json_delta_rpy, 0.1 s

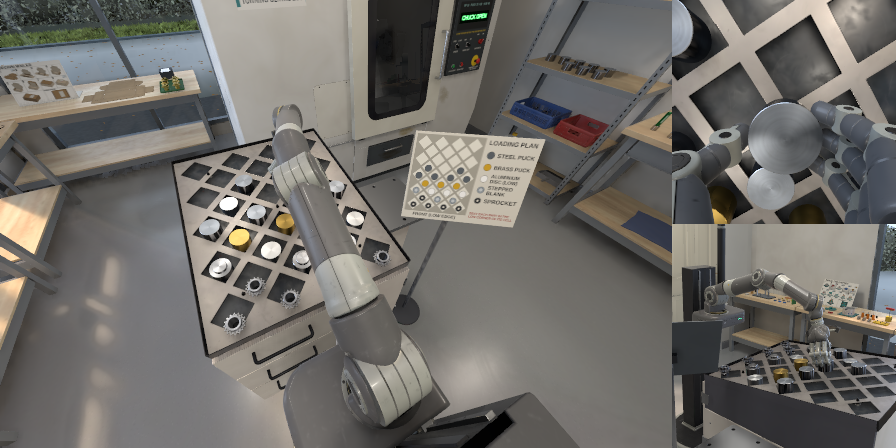R 889 -94 160, 32 4 -95, 17 -99 2, 69, tips 0 -45 176, 30 36 178, 0 46 178, -30 36 178. Base. Head -27 48. Camera 13 120 797, 60 -31 -74, -45 -89 0

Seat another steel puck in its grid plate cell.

{"arm": {"position": {"x": -2.0, "y": -21.6, "z": -0.4}, "grip": 0.35}}
